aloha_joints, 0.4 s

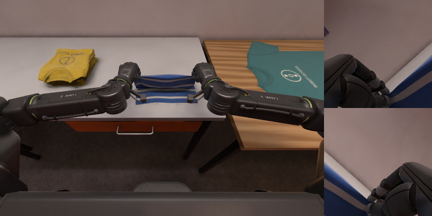R joints 72 55 -86 133 -3 -71 88, 538 -134 925, 65 7 -76, 75 8 65, 0, tips 14 33 104, 19 44 106, 4 44 106, -10 38 102, -24 40 92. L joints 70 49 -85 131 -3 -75 86, 540 102 925, 65 -9 -76, -75 10 -65, 0, tips 14 -32 105, 19 -42 105, 4 -42 105, -11 -38 102, -23 -40 92. Torso joints 611. Base. Head 0 54. Camera 126 0 1271, 58 0 -82, 0 -100 0
[1.230, 0.855, -1.481, 2.289, -0.057, -1.301, 1.495, 0.00, 0.014, -0.032, 0.105, 0.019, -0.042, 0.105, 0.004, -0.042, 0.105, -0.011, -0.038, 0.102, -0.023, -0.040, 0.092, 1.254, 0.963, -1.510, 2.321, -0.056, -1.247, 1.528, 0.00, 0.014, 0.033, 0.104, 0.019, 0.044, 0.106, 0.004, 0.044, 0.106, -0.010, 0.038, 0.102, -0.024, 0.040, 0.092, 0.611, 0.000, 0.000, 0.000, 0.002, 0.950]

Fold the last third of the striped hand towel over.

[1.131, 0.878, -1.527, 2.345, -0.255, -1.335, 1.549, 0.00, 0.015, -0.048, 0.098, 0.017, -0.033, 0.101, 0.004, -0.037, 0.103, -0.011, -0.038, 0.103, -0.023, -0.040, 0.092, 1.148, 0.989, -1.551, 2.376, -0.265, -1.283, 1.592, 0.00, 0.015, 0.048, 0.098, 0.017, 0.033, 0.101, 0.004, 0.038, 0.103, -0.010, 0.038, 0.102, -0.024, 0.040, 0.092, 0.611, 0.000, 0.000, 0.000, 0.002, 0.949]
